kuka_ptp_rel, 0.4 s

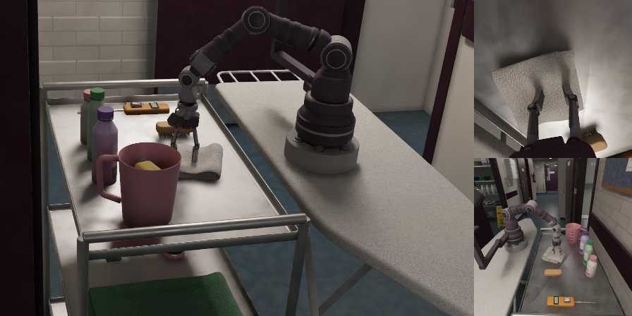R joints 24 67 22 76 25 36 -101, 306 -75 871, 0 0 -100, 95 -32 0, 34. Camera 759 1489 1677, -31 -84 -44, -95 30 9

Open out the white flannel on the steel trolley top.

PTP_REL {A1 3.39, A2 0.11, A3 2.19, A4 0.57, A5 2.11, A6 -0.91, A7 10.25}
